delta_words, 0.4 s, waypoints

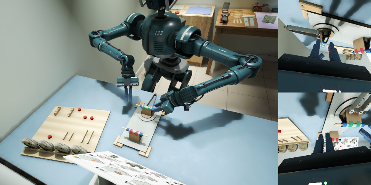R -108 605 582, -3 78 -62, 100 2 -2, 8. L 34 627 531, -65 71 29, -41 0 -91, 26. Base. Camera 712, -6 69 72, 100 9 0

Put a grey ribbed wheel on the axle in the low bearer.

R left 11 up 22 near 13 tipaway 7 ccw 13 tipleft 2 open 12 L right 9 up 20 near 3 tipaway 0 B500500500
